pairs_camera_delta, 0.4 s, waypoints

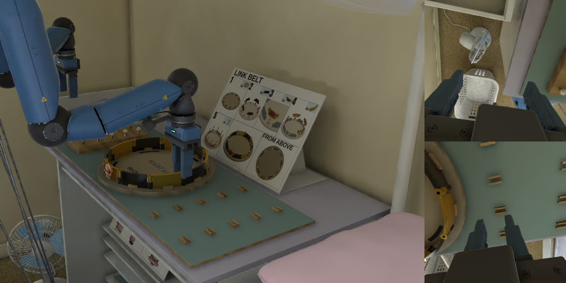R -76 71 1354, -2 94 34, 56 30 -77, 30. L -517 -180 1910, -2 94 34, 57 29 -77, 94. Base. Camera 648, 2 -94 -34

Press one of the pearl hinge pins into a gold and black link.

R: position x=+0 y=+1 z=+0 rotation rx=-0.1 ry=+0.1 rz=+0.1 | L: position x=+1 y=+0 z=+0 rotation rx=+0.1 ry=+0.0 rz=+0.0 | base forward=+0 left=-61 turn_left=+0.0
